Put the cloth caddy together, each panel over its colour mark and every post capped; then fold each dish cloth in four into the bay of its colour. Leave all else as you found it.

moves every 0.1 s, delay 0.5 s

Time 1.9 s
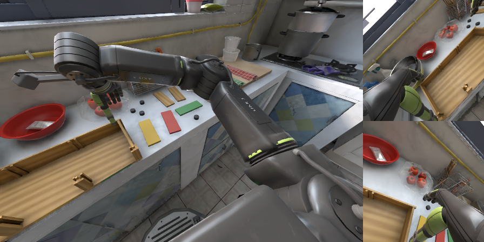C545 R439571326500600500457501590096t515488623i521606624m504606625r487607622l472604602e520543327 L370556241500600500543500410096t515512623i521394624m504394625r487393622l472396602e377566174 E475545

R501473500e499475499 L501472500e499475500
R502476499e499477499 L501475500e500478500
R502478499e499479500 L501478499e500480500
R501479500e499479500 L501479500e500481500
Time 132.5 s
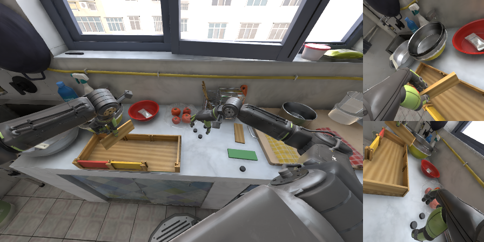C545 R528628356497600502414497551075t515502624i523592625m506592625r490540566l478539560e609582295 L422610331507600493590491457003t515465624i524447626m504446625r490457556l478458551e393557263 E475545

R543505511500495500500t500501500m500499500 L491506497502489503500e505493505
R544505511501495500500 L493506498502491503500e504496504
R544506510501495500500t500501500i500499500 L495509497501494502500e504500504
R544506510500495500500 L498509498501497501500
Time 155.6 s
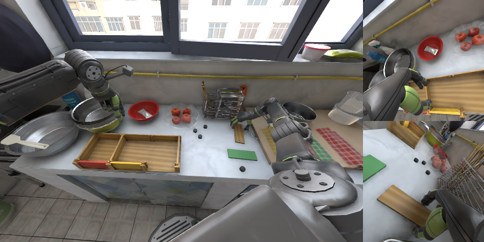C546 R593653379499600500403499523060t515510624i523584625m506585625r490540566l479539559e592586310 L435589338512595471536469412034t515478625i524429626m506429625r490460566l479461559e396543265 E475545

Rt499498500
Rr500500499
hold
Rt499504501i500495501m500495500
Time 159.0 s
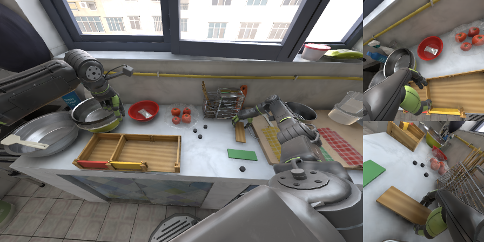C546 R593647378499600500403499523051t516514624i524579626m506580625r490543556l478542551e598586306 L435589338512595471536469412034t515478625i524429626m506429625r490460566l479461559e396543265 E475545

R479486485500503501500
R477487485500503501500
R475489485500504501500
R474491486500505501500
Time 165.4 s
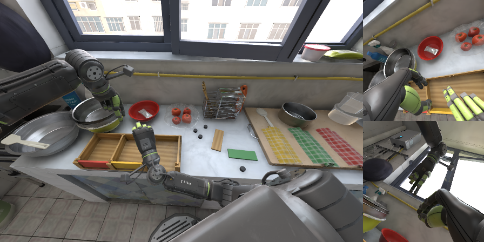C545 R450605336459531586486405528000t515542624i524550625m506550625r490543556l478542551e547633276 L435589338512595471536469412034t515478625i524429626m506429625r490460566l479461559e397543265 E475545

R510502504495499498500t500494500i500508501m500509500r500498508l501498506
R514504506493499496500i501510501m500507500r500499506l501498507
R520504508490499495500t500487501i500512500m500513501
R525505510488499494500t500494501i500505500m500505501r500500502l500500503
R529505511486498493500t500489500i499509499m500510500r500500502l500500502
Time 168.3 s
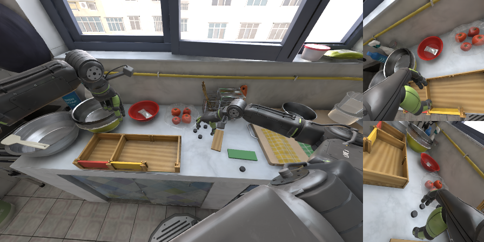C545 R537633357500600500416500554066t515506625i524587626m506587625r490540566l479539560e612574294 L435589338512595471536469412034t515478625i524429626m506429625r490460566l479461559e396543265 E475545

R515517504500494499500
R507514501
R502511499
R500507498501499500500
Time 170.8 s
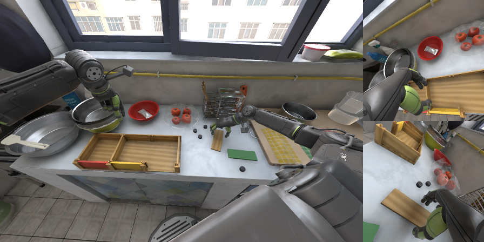C545 R557651363500600501406500534064t515508625i524587626m506587625r490540566l479539559e611581292 L435589338512595471536469412034t515478625i524429626m506429625r490460566l479461559e396543265 E475545

R499501498t500504500m500498500r500500499l501500500
Rt501509499i499496499m500495499r500500498l501500498
Rt500501500i500499500m500499500r500500501l501500500
R499501499m500501500r500500501
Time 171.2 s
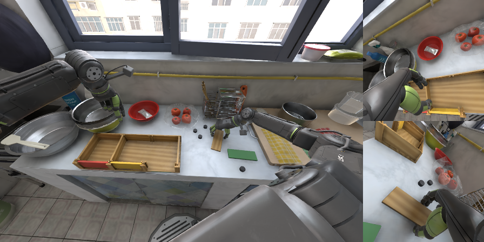C546 R556653363500600501406499534059t515510625i524584626m506584625r490540566l479539559e611582292 L435589338512595471536469412034t515478625i524429626m506429625r490460566l479461559e396543265 E475545

Rt500498500m500502500l500500501
Rt500499500i500501500
Rt500505500i500495500m500495500
Rm500495500
Rm500495500
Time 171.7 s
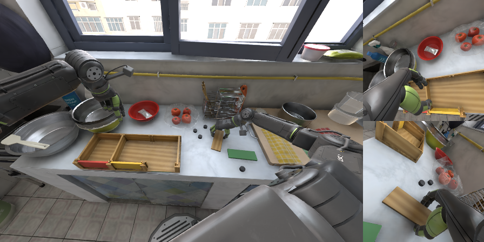C545 R556653363500600501406500534055t515512624i524582625m506581625r490540565l479539559e611582293 L435589338512595471536469412034t515478625i524429626m506429625r490460566l479461559e396544265 E475545

Rt500502500i500499500m500499500
Rt500507500i500498500m500498500r500500499l500500499
Rt500512499i499495499m500496499r500500497l500500497
Rl501500497
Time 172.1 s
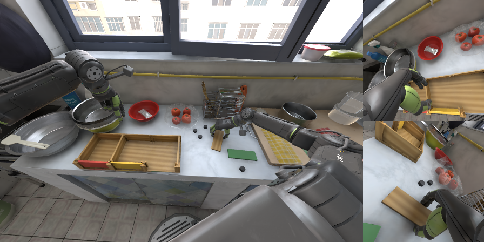C545 R556653363500600501406500534053t515512624i524580626m506579625r490540566l479539560e611582293 L435589338512595471536469412034t515478625i524429626m506429625r490460566l479461559e396544265 E475545

Rm500495499r500500497
Ri500495500r500500497l501501497
hold
Rr500500497l500500498
Rr500501497l500500498
hold
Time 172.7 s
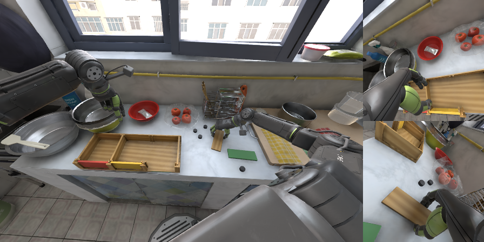C545 R557653363500600501406500534051t515512624i523579625m506578625r490540563l479539557e611582293 L435589338512595471536469412034t515478625i524429626m506429625r490460566l479461559e396544265 E475545

hold
R499500498t500512499r500501498l500501498
R500498498
R499495498
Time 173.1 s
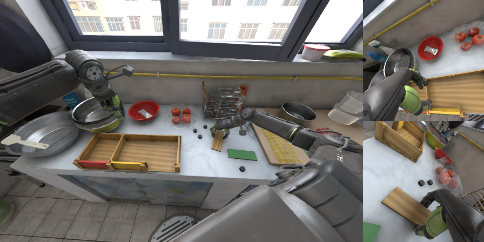C545 R556653363500600501406500534051t515512624i524578626m506578625r490540559l479540554e611582293 L435589338512595471536469412034t515478625i524429626m506429625r490460566l479461559e396543265 E475545

R499492499r499501499l500501499
R499490499
R500489499
R500491499
R500493499
hold
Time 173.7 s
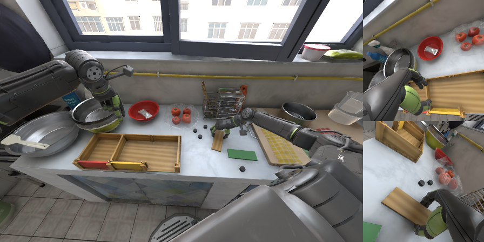C546 R556652363500600501406500534051t515513624i524579626m506579625r490542557l478541551e611581292 L435589338512595471536469412034t515478625i524429626m506429625r490460566l479461559e396543265 E475545

hold
hold
R499497498
R497495497
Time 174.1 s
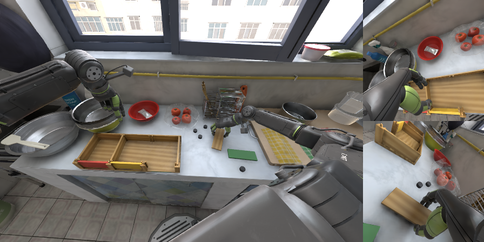C545 R556649363500600501406500534051t515513624i524579626m506579625r490542556l478542551e612579292 L435589338512595471536469412034t515478625i524429626m506429625r490460566l479461559e396543265 E475545

R495492497
R494490496
R491487495500501500500
R488486494500502501500
R484485493501502501500t502511499r500501500
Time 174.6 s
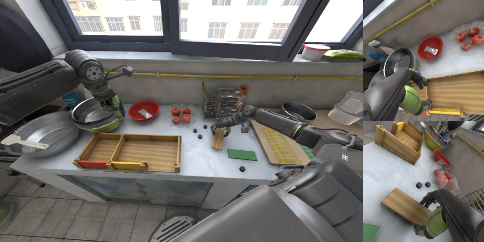C546 R556648363500600501406499534051t515513624i524579626m506579625r490542556l478542551e612578292 L435589338512595471536469412034t515478625i524429626m506429625r490460566l479461559e396543265 E475545

R481485492501503501500
R477484490500505500500
R475484489500506500500
R474485488500507501500
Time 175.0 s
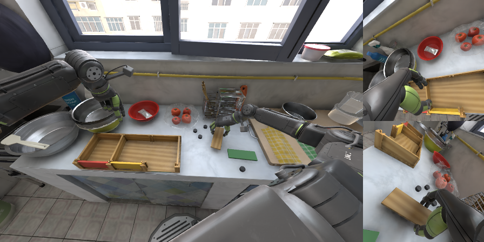C546 R552644361499600501406499535051t515513624i524579626m506579625r490542556l478542551e613575292 L435589338512595471536469412034t515478625i524429626m506429625r490460566l479461559e396543265 E475545

R473486488500507502500
R473487487500508502500
R472488487500509501500
R471488489500509501500
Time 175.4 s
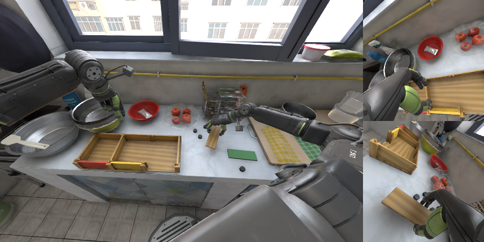C546 R544638358499600502408499540051t516513624i524579626m506578625r490543556l478542551e614572293 L435589338512595471536469412034t515478625i524429626m506429625r490460566l479461559e396543265 E475545

R471488490501509502500
R472488490502509503500
R472487491503509503500t500511499
R473487493503508504500
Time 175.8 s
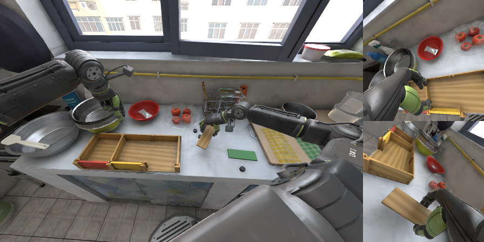C545 R533633353498600502414497550051t516513624i524579626m506578625r490543556l478542551e613574294 L435589338512595471536469412034t515478625i524429626m506429625r490460566l479461559e396543265 E475545

R473488494504508505500
R473488496506508505500
R474488497507508506500
R474487498508508507500
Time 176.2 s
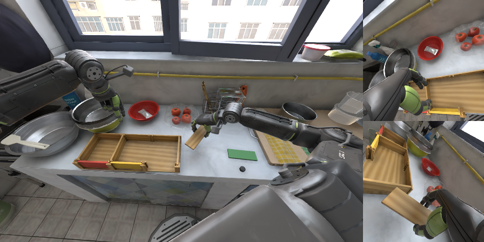C546 R521628349495600505421493561051t516513624i524579626m506578625r490543556l478542551e608582296 L435589338512595471536469412034t515478625i524429626m506429625r490460566l479461559e397543265 E475545

R474488498508508507500
R474488498508508507500
R474488498509507507500
R474489498510506507500
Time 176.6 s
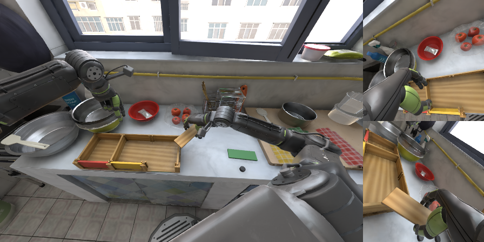C545 R509623348489599513430483569051t515513624i524579626m506578625r490543556l478542551e601592298 L435589338512595471536469412034t515478625i524429626m506429625r490460566l479461559e397543265 E475545

R474491497510506507500
R475492495510505507500
R477493493511504507500
R478493492511504507500e478520490
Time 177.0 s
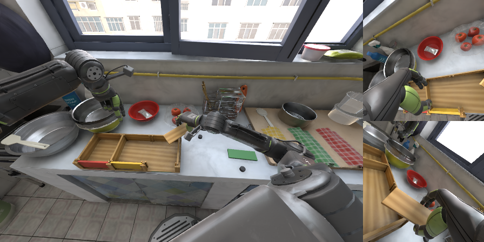C545 R498618348481595526442468574051t515513624i524579626m506578625r490543556l478542551e591604298 L435589338512595471536469412034t515478625i524429626m506429625r490460566l479461559e397543265 E475545

R478494491511503506500
R477495491512503506500
R477495492512503507500
R478495492512503507500
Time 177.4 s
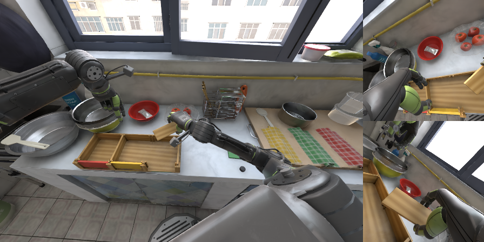C545 R487615348474587541452451573051t515513624i524579626m506578625r490543556l478542551e580615295 L435589338512595471536469412034t515478625i524429626m506429625r490460566l479461559e397543265 E475545

R478496492512502506500
R478496491512502506500
R478496492512503507500e478512483
R477496491512503507500e478510485
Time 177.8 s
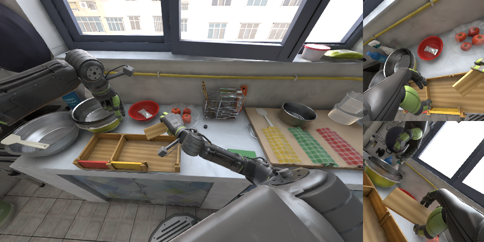C545 R476612345467575558462433564051t515513624i524579626m506578625r490543556l478542551e570623289 L435589338512595471536469412034t515478625i524429626m506429625r490460566l479461559e397543265 E475545

R477495491512502506500
R479494491512502506500
R481495491511501506500
R482495491509501505500
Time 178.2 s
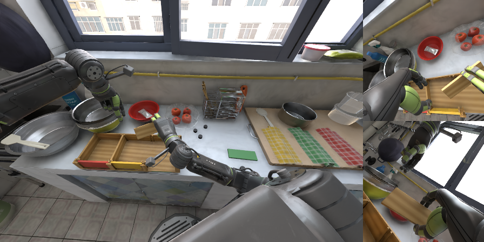C545 R467610343464562570470422554051t515513624i524579626m506579625r490543556l478542551e561629281 L435589338512595471536469412034t515478625i524429626m506429625r490460566l479461559e397543265 E475545

R485495492508501504500
R488495494507500503500t499511499
R491496495505500502500
R493497496503500502500
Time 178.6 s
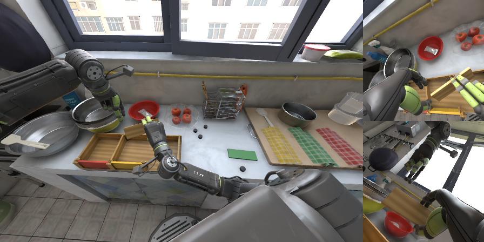C545 R458608340461545580480411541051t515513624i524579626m506578625r490543556l478542551e553632275 L435589338512595471536469412034t515478625i524429626m506429625r490460566l479461559e397543265 E475545

R496497497502500501500
R499498498501500501500
hold
Rt502511499
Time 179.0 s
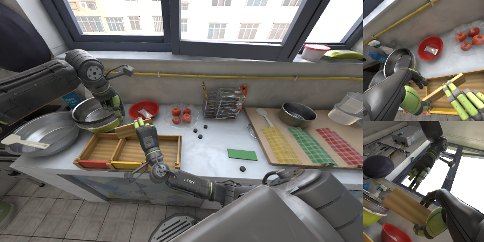C545 R451606337460534585485406531051t515513624i524579626m506579625r490543556l478542551e548633274 L435589338512595471536469412034t515478625i524429626m506429625r490460566l479461559e397543265 E475545

hold
hold
hold
R501499500
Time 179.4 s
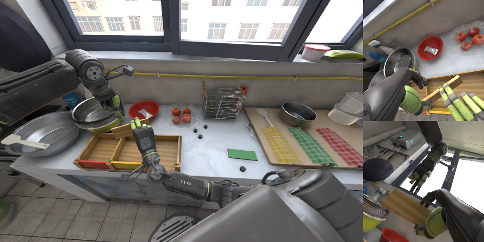C545 R450605336459531586487405528051t514513624i524578626m506579625r490543556l478542551e546633274 L435589338512595471536469412034t515478625i524429626m506429625r490460566l479461559e397543265 E475545

hold
hold
R501499499
hold
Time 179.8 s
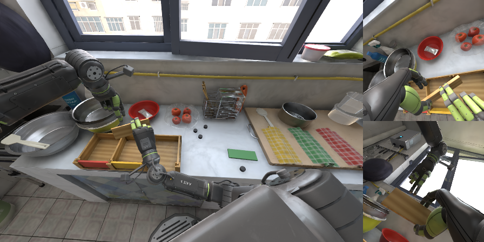C545 R450605336459532586486405528051t515513624i524579626m506579625r490543556l478542551e546633274 L435589338512595471536469412034t515478625i524429626m506429625r490460566l479461559e397543265 E475545

hold
R501499499 L501501499
L501504498
L501508497500499500500
L501512496t500499500i500501500m500501500
L502514495500499500500
L502514494500499500500t500498500
L503513494i500501500
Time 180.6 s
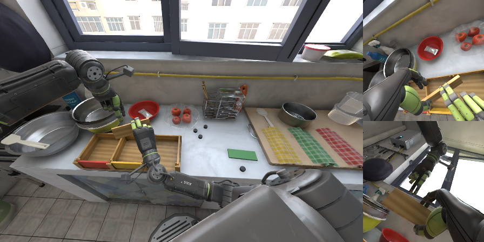C545 R450605336459531586486405528051t515513624i524579626m506579625r490543556l478542551e547633274 L435590338512595471536469412034t515478625i524429626m506429625r490460566l479461559e397544265 E475545

L503511494m500501500
L503509495i500501500
L502508496
L501506498
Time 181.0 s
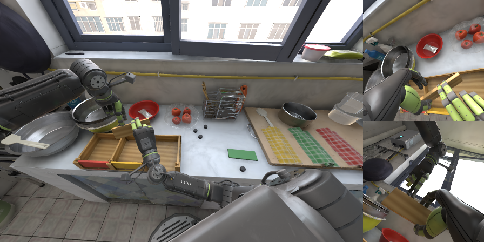C545 R450605336459532586486405528051t515513624i524579626m506579625r490543556l478542551e547633274 L436596336513595471538469413032t515477625i524430626m506430625r490460566l479461559e396547265 E475545

L501503499
L501501499
hold
hold
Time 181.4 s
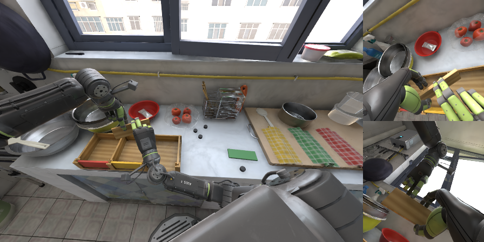C545 R450605336459531586486405528051t515513624i524579626m506579625r490543556l478542551e547633274 L437600334513595472538469413030t515476625i524431626m506431625r490460566l479461559e395549264 E475545

hold
hold
hold
hold
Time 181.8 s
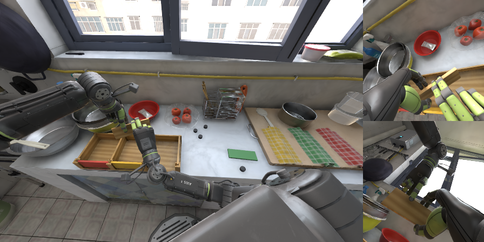C545 R450605336459531586486405528051t515513624i524579626m506579625r490543556l478542551e547633274 L437602334513595471538469413030t515476625i524431625m506431625r490460566l479461559e395550264 E475545

hold
Lt500495500i500505500m500505500
hold
Lt500495500i500506500m500505500
Lt499495500i500506500m500505500
Lt499496500i500506500m500505500
Lt500495500i500506500m500505500
Lt500495500i500506500m500505500
Lt500495500i500506500m500505500
Rt502511499 L502499499t500495500i499502500m500505500
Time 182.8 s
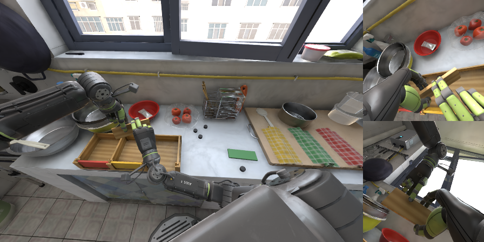C545 R450605336459531586486405528051t515513624i524579626m506579625r490543556l478542551e547633274 L437602334513595471538469413019t516471625i524437626m506436625r490460566l479461559e395550264 E475545

Lt500500499i499501499m500506500
L501499499t501493498i499506498m500503499
Lt502482493i498512496m499507495r500499498l500499498
Lt503471488i497515494m499510493r500500497
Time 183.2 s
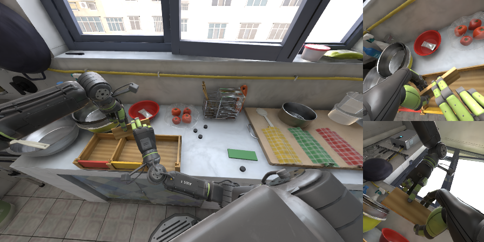C545 R450605336459531586486405528051t515513624i524578626m506579625r490543556l478542551e547633274 L437602334513595471538469413007t515465625i524443626m506442626r490460566l479461559e395550264 E475545

Lt503470487i496516494m499512493r500500497l501500497
Li496516493r500500497l501499498
Lr500500497l501499498
Lr500500497l500500498
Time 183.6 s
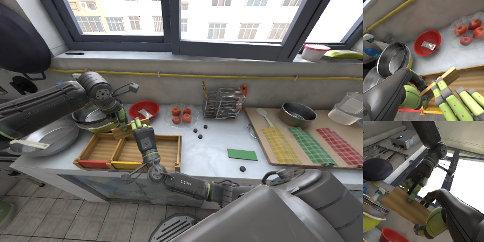C545 R450605336459532586486405528051t515513624i524578626m506579625r490543556l478542551e547633274 L437602334513595471538469413005t515465625i524445626m506446626r490460566l479461559e395550264 E475545

Rt501506500i500497500m500497500 Lr500500497l500500498
Rt501500500i500499500m500499500
Rt500498500i500502500m500502500 Lr500499497l500499498
Rt500496500i500505500m500505500
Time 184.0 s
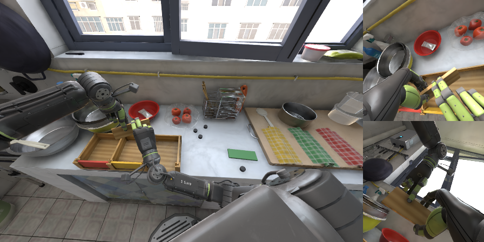C545 R450605336459531586486405528051t515513624i524578626m506578625r490543556l478542551e547633274 L437602334513595472538469413003t515464624i525445626m506446625r490460562l479460555e395550264 E475545

Rt500491500i500512500m500512500r500499502l500499501
Rt500486500i500515500m500515500r500500504l501498505 Lt504471487r499499499l500499499
Rt500491500m500511500r500499504l500499504
Rr500497504l501498504
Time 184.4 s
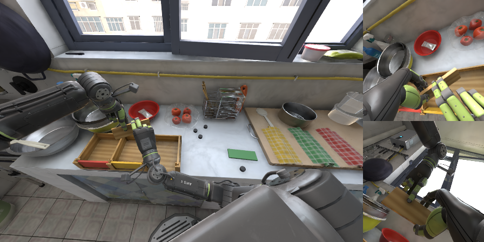C545 R450605336459531586486405528053t516511624i524579626m506579626r490543556l478542551e547633274 L437602334513595472538469413003t515464624i526445626m507446625r491460559l479460553e395550264 E475545

Ri500501500r500497504l500499504 Lt505471487r500499499l500500499
Rr500499505l501499504
hold
hold
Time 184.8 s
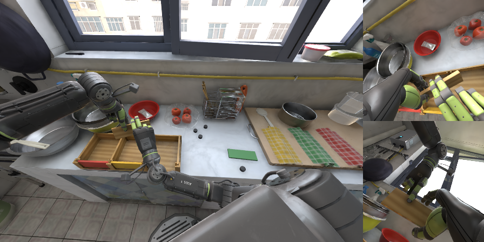C545 R450605336459531586487405528078t516500625i524593626m506592626r490542559l478540554e547633274 L437602334513595471538469413003t514464624i526446626m507445625r490459557l479459552e395550264 E475545

R502498498l500500501
R504498497
R507497496
R510496495
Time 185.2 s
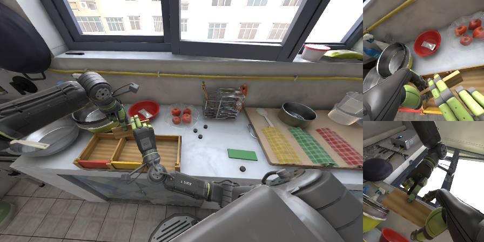C545 R450605336459531586487405528082t516498625i524595626m506595626r490540565l479539558e547633274 L437602334513595471538469413003t514464624i526446626m507445625r490458556l478458551e395550264 E475545

R515496496499500499500
R520496497498500498500
R525496500495500498500
R529497505492500497500e523497502
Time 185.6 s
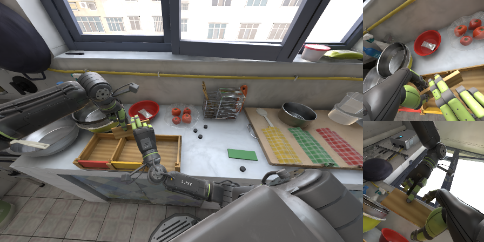C545 R451605335459531586487405528082t516498625i524595626m506595626r490540566l479539560e548633274 L437602334513595471538469413003t514464624i526446626m507445625r490458556l478458551e395550264 E475545

R530497509490500495500e524495507 Lt506471487m499513493r500499500
R529499511489500494500e523493510
R526500510488499494500e521492513
R522502509488498493500i500501500e520490517
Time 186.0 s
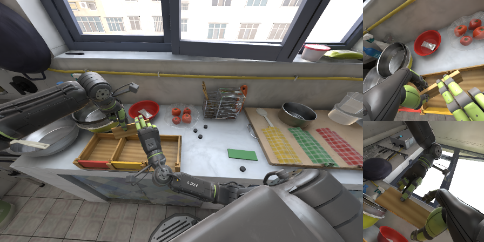C545 R458604335460534585485406531082t516498625i524595626m506595626r490540566l479539560e555633272 L437602334513595471538469413003t514464624i526446626m507445625r490458556l478458551e395550264 E475545

R517504508488497493500t500505501i500499500m500498500l500500499 L501499499500501500500
R514504506488497493500t499501500m500499500l501500500 L502499499500502500500
R512505505488497493500t500506500m500497499l501500499 L502500499501505499500
R512505505488496493500t500499499m500500499l501500500 L503500499502508499500
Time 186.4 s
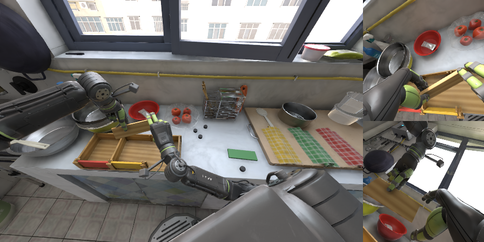C545 R470604339462550578478413545082t516498625i524595626m506595626r490540566l479539560e565630276 L437602334513595471538469413003t515464624i526446626m509445625r490457556l478458551e394550264 E475545

R512505506488496492500t500503500i500499500m500498500 L504501499502511499500
R512505507488497492500t500497500m500501501 L505502500502514498500
R511506507487497493500 L506502500503515498500e496502496
R511506506487496493500m500501500 L505502500503516498500
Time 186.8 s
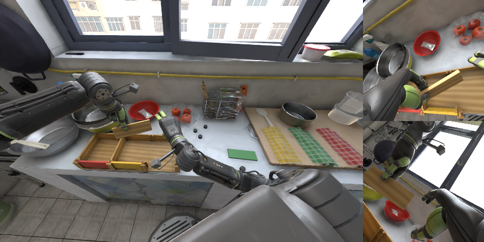C545 R477607342465567566467426558079t515501625i524595626m506594626r490540566l479539559e571625284 L437602334512595471536469412003t516464624i526446626m509445625r490457556l478458551e394551264 E475545

R512505505488496493500 L505502500503516498500t506471487m496514493
R512505506488497493500i500502500 L505503500503516497500
R512506506488497493500t500505500i500499500m500498500 L506502499503517497500
R514506505489497493500t500501500m500499500 L505502499503517498500m501512493
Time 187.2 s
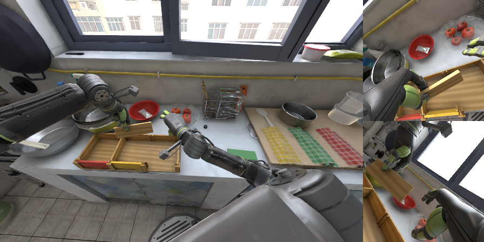C545 R483611345471583549455444569078t515501625i524594626m506593626r490540566l479539559e576619293 L439603335509596472516471406003t516464624i526446626m509445625r490457556l478458551e393552263 E475545

R518506503490500494500t500505500m500497500 L505502500503516498500
R523505501491502495500t500499500m500500499e515486503 L505503500503516498500
R529506499492504496500t500503500m500498500e521486497 L505502499503516498500
R533506497493507497500t500499500i500502500m500501500e525487492 L506502499503516497500
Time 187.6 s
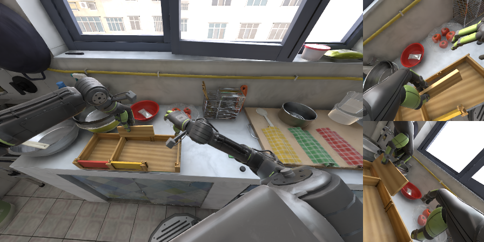C545 R489614347479592531446462575078t515501625i524594626m506593625r490540566l479539559e580612299 L441605335505597475491475404003t516464625i526446626m503446625r490457556l478458551e392555262 E475545

R535507495495508498500t500499500i500499500 L506502499503516497500
R537507494495508497500i500498500m500499500 L505502499503517498500
R537506494495509497500t500504500i500499500m500497500 L505502499503517498500
R536504494495509498500t500501500i500498500m500499500 L505503500503516498500
